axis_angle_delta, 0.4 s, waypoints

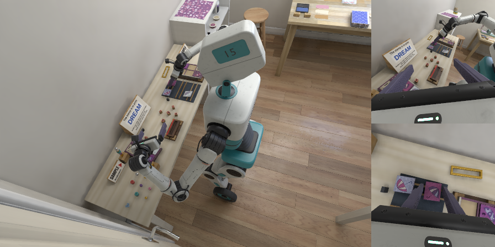R 559 -255 32, 45 7 -89, 15 -99 0, 61. L 378 251 256, 30 -83 -47, -82 -47 31, 128. Base. Camera -103 641 1181, 30 -44 -85, -91 -39 -12

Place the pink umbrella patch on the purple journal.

right position: 0.0 0.0 -0.1; gripper: 5.4
base: 0.0 0.0 0.0
